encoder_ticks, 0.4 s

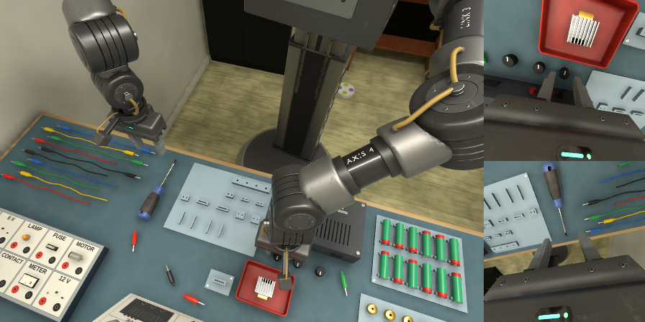R joints 100 23 -116 92 -68 8 -32, 556 -202 153, 1 0 -100, 19 -98 0, 52. L joints 89 13 -126 70 -56 11 -17, 598 185 39, 0 0 -100, 21 -98 0, 34. Torso joints 784. Base. Camera 777 200 719, -45 -28 -85, -50 86 -2
3188,2311,732,3100,1276,2141,1680,52,3063,2195,620,2848,1415,2169,1852,34,784,0,0,2048

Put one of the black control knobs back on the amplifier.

3188,2310,732,3098,1275,2143,1679,52,3057,2192,619,2842,1419,2167,1851,34,784,0,0,2048
